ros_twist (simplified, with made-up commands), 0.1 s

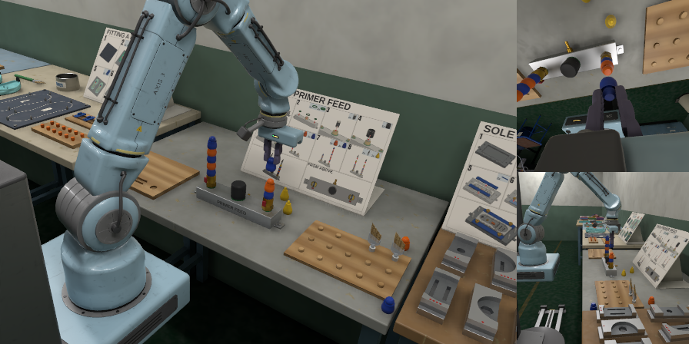R 502 -88 190, 0 0 -100, -1 -100 0, 17. Base. Camera -341 -562 662, 76 45 -47, 54 -84 7

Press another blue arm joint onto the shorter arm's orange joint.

twist: {linear: {x: 0.000, y: -0.001, z: -0.020}, angular: {x: 0.00, y: 0.00, z: 0.00}}
gripper: {position: 0.008}
cmd_vel: {linear: {x: 0.000, y: 0.000}, angular: {z: 0.00}}
